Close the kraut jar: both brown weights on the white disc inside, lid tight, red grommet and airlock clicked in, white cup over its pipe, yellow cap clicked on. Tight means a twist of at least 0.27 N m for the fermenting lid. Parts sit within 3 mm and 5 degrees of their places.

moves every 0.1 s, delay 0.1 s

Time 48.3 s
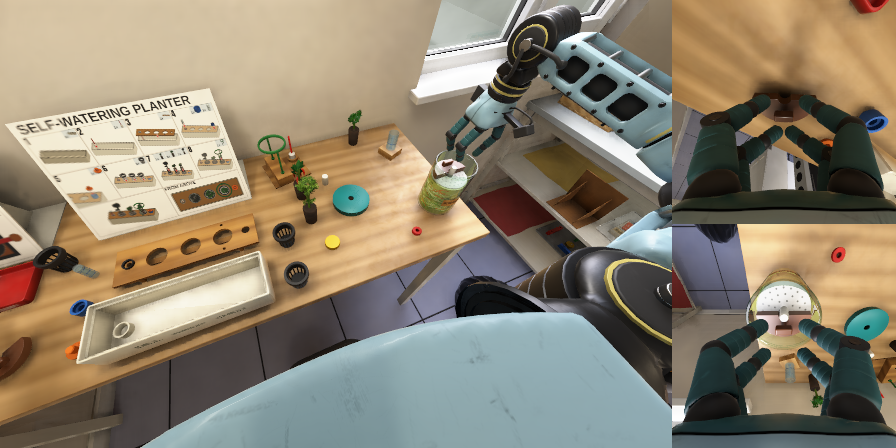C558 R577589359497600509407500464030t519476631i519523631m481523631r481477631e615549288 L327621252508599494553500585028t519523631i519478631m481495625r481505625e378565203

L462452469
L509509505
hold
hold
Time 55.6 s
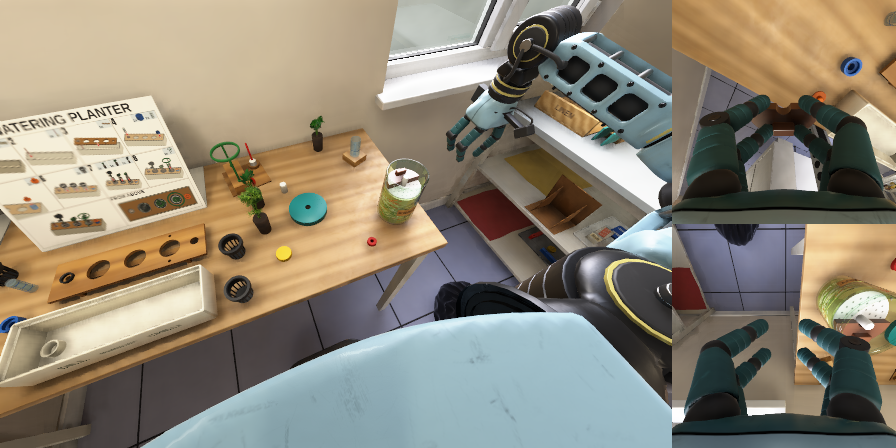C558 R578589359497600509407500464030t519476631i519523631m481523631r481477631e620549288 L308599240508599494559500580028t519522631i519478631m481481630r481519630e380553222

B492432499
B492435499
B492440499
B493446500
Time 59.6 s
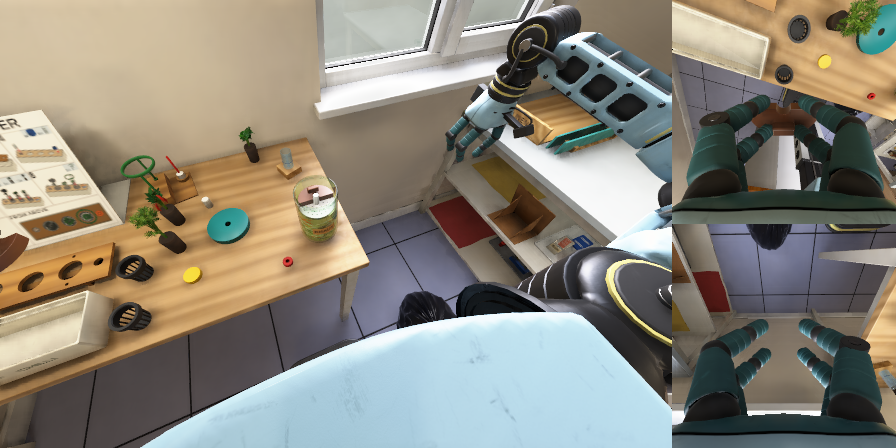C558 R577590359497600509407500464030t519476631i519523631m481523631r481477631e615549287 L391564283505599491579501561028t519522631i519478631m481481630r481519630e381524215

L573508536501508499500e519473545
L574510536501508499500e522477548
L574511536501507498500e526480552
L574512537501507498500e530484554
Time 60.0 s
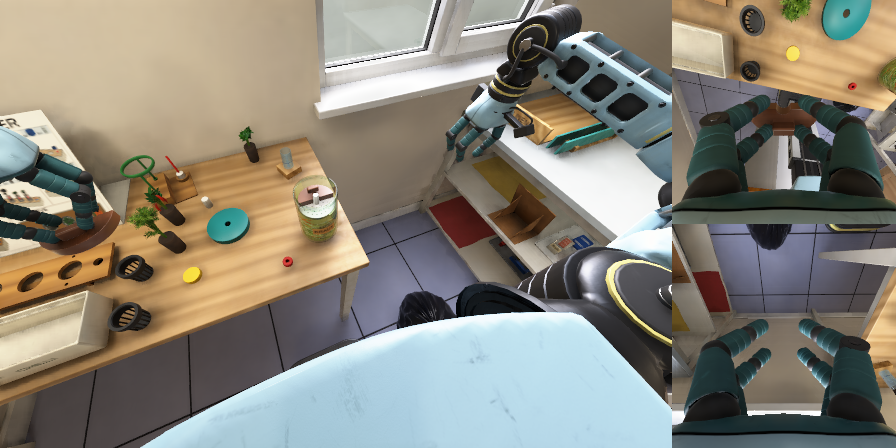C558 R577589359497600509407500464030t519476631i519523631m481523631r481477631e615549287 L415567295504599490585502553028t519522631i519478631m481481630r481519630e388515230

L574513537501506498500e534488556
L574515537501506499500e539493556
L573516536501506499500e543497555
L573517536502506499500e547502553
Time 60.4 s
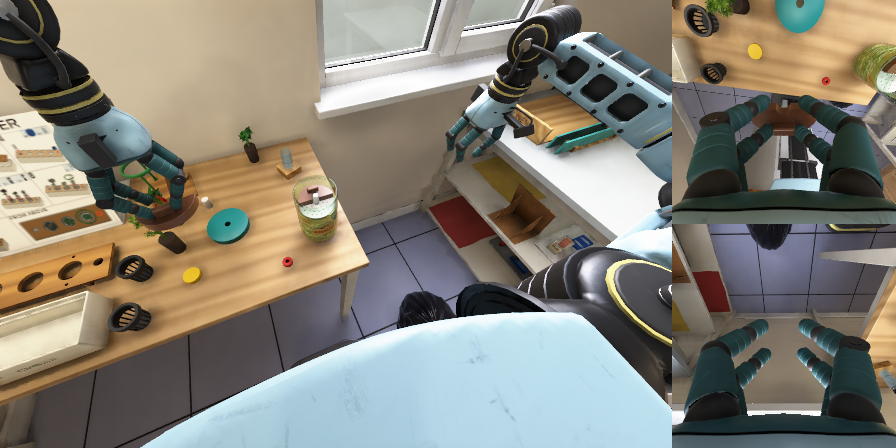C558 R577590359497600509407500464030t519476631i519523631m481523631r481477631e615549287 L439571307504599489588501547028t519522631i519478631m481481630r481519630e400512249

L573518536502505499500e551507551
L572519535502505499500e555512548
L571520535501504499500e559517545
L569520534501504499500e562521540
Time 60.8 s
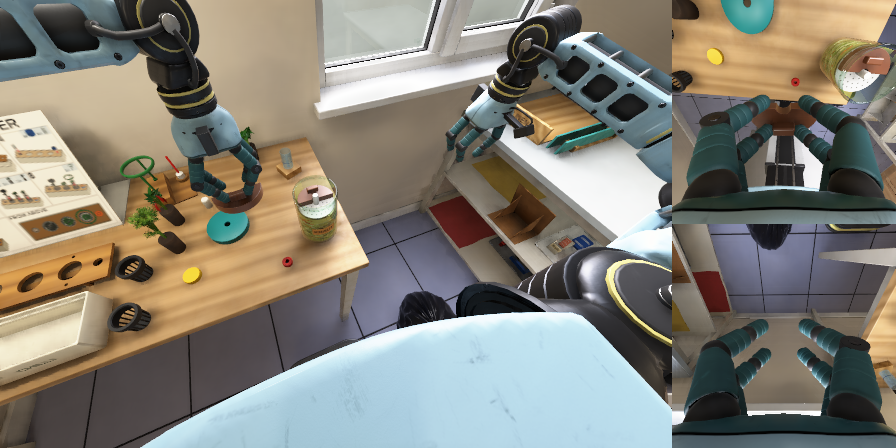C558 R577590358497600509407500464030t519476631i519523631m481523631r481477631e615549287 L462577319503599489591501541028t519522631i519478631m481481630r481519630e418515265

L567521533502504499500
L559519528502503499500
L549516523502503499500
L533511515
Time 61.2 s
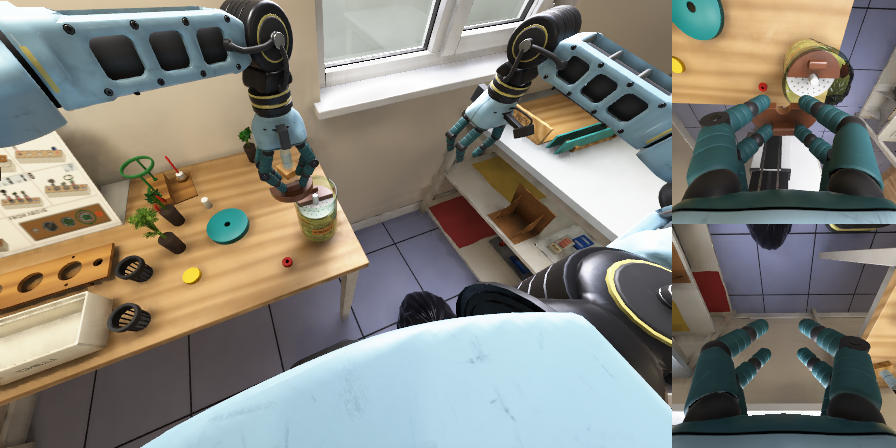C558 R577590358497600509407500464030t519476631i519523631m481523631r481477631e615549287 L483584330503599489593501538028t519522631i519478631m481481630r481519630e437523275

hold
hold
hold
hold
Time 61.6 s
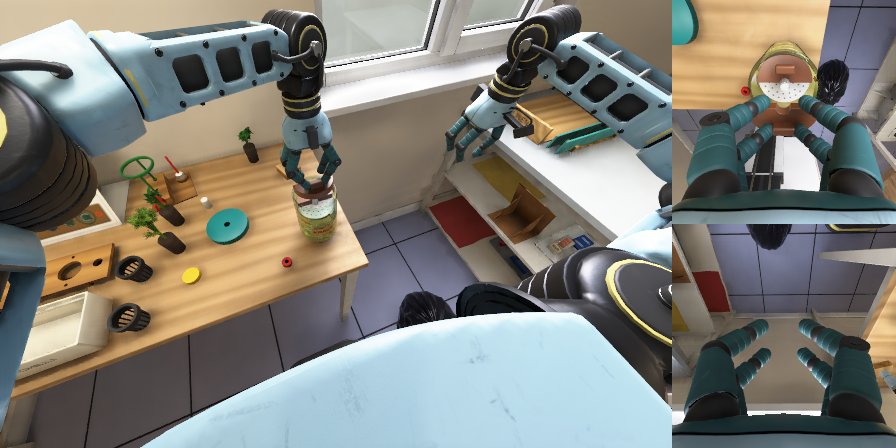C558 R577590358497600509407500464030t519476631i519523631m481523631r481477631e615549287 L489586333504599490593500536028t519522631i519478631m481481630r481519630e442526276

hold
hold
hold
hold
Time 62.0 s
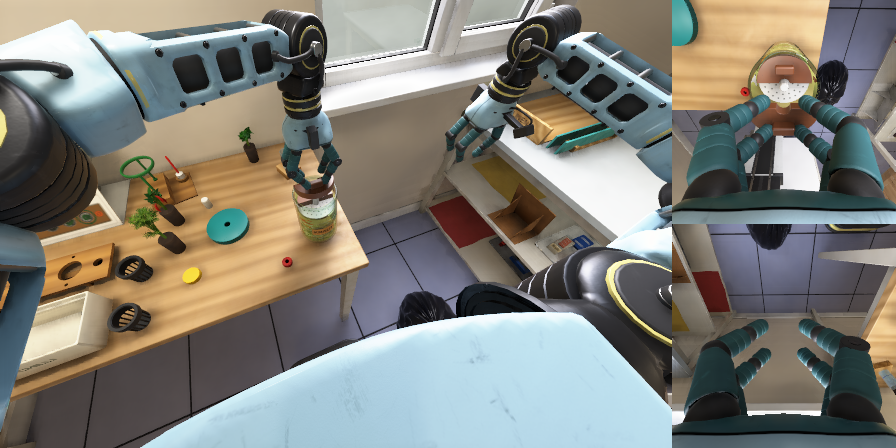C558 R577590358496600509407500464030t519476631i519523631m481523631r481477631e615549287 L489586333504599490593500536028t519522631i519478631m481481630r481519630e442526276

hold
L499506498
L499512499
L499516499
L499517499
